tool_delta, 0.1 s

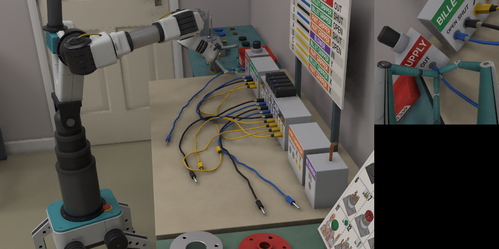R 200 835 2172, 84 55 -3, -54 82 -19, 7, tips 0 -3 161, 13 6 166, -12 6 166. Base. Camera 877, -3 45 89, 100 6 0

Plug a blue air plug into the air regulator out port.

R501495506500500500497t500507497i478490485m522489484 B500500500
